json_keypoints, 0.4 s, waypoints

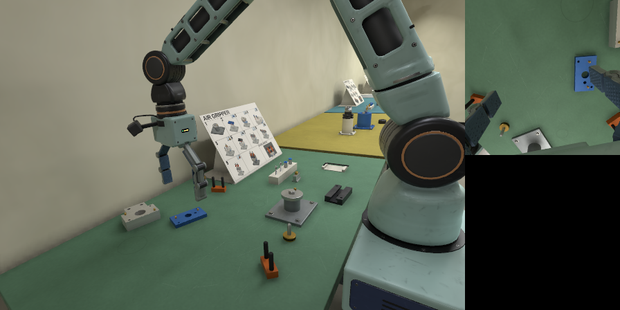R 476 123 149, 0 0 -100, 98 -19 0, 138. Base. Camera 36 484 400, 59 -75 -30, -80 -59 -8
{"arm": {"points": [476.1, 122.2, 268.6, 398.6, 137.6, 148.7, 553.7, 107.7, 148.6]}, "base": [0.0, 0.0, 0.000]}

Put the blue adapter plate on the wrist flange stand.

{"arm": {"points": [518.7, 83.7, 235.9, 443.0, 105.6, 115.8, 594.8, 62.0, 116.0]}, "base": [-0.1, -0.2, 0.000]}
